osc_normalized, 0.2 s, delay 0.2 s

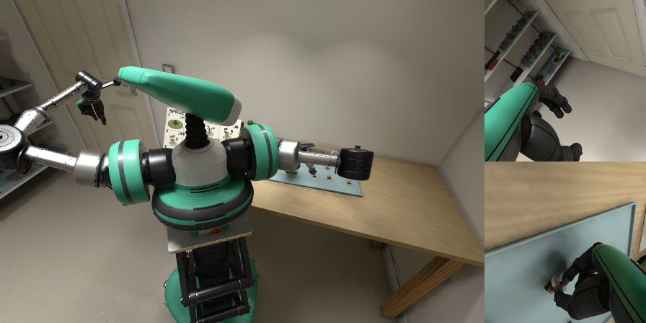R 254 -509 35, 42 -56 -72, 16 82 -54, 0, tips 15 36 124, 16 59 125, 6 44 70, -10 40 62, -21 39 56. L 475 368 331, 0 0 -100, -85 -53 0, 45, tips 15 -16 124, 24 -76 125, 6 -77 125, -10 -40 66, -21 -39 59. Base. Camera -538 44 835, 74 -24 -63, -28 -96 3

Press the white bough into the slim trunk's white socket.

[0.060, 0.029, 0.127, 0.032, 0.014, 0.042, 1.00, 0.000, 0.000, 0.000, 0.000, 0.000, 0.000, 0.000, 0.001, -0.012, 0.000, 0.000, -0.011, -0.002, -0.001, -0.007, 0.000, 0.000, 0.000, 0.000, 0.000, 0.000, 0.05, 0.000, 0.000, 0.000, 0.000, 0.000, 0.000, 0.000, 0.000, 0.000, 0.000, 0.000, 0.000, 0.000, 0.000, 0.000, 0.000, 0.000, 0.000]
